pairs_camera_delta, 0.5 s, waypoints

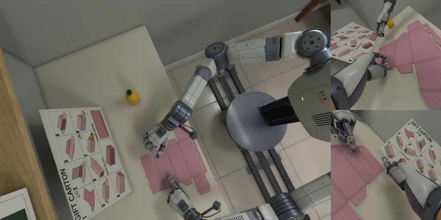R -40 148 945, -18 34 92, -70 61 -36, 0, tips 64 96 80, 23 80 105, 5 84 111, -13 79 106, -32 70 92. L 48 358 939, -19 -4 98, 67 73 16, 0, tips 32 -78 95, 29 -109 122, 5 -40 64, -10 -37 59, -22 -37 55. Camera 989, 0 -16 -99

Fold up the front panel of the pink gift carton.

R: position x=-40 y=+76 z=+1 rotation rx=+9.0 ry=-7.2 rz=+1.8 thumb thumb_x=+0 thumb_y=+0 thumb_z=+0 index index_x=+0 index_y=-10 index_z=-5 middle middle_x=+0 middle_y=-11 middle_z=-5 ring ring_x=+0 ring_y=-11 ring_z=-5 little little_x=+1 little_y=-10 little_z=-6 | L: position x=+0 y=+0 z=+0 thumb thumb_x=+0 thumb_y=-1 thumb_z=+0 index index_x=+0 index_y=+0 index_z=+0 middle middle_x=+0 middle_y=+0 middle_z=+0 ring ring_x=+0 ring_y=+0 ring_z=+0 little little_x=+0 little_y=+0 little_z=+1
